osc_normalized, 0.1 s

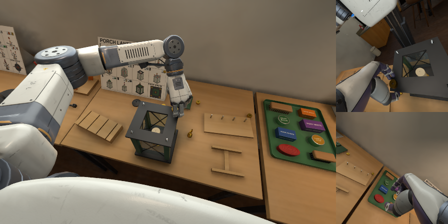R 416 -407 1107, 0 0 -100, 100 -2 0, 22, tips 15 21 124, 15 73 125, 6 43 74, -10 40 66, -21 40 59. L 462 74 983, 0 -1 -100, 87 50 0, 40, tips 15 -19 124, 23 -75 125, 6 -75 125, -10 -41 63, -22 -40 56. Base. Head 14 55. Camera 120 17 1455, 56 14 -82, 24 -97 0

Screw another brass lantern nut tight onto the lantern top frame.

[0.000, 0.000, 0.000, 0.000, 0.000, 0.000, 0.54, 0.000, 0.000, 0.000, 0.000, 0.000, 0.000, 0.000, 0.000, 0.000, 0.000, 0.000, 0.000, 0.000, 0.000, 0.000, 0.000, 0.000, 0.000, 0.000, 0.000, 0.000, 0.16, 0.000, 0.000, 0.000, 0.000, 0.000, 0.000, 0.000, 0.000, 0.000, 0.000, 0.000, 0.012, 0.000, 0.000, 0.000, 0.000, 0.000, 0.000, 0.000, 0.000]
